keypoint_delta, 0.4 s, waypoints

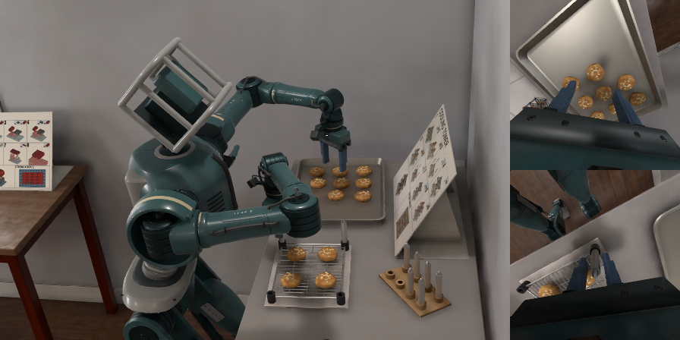R -44 1054 1533, 0 100 0, 43 0 90, 28. L 133 999 1786, 0 100 0, -59 0 81, 67. Base. Camera 1127, -5 49 87, 99 11 0

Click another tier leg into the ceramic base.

R507448493501500500501500500 L500500500 B500500500
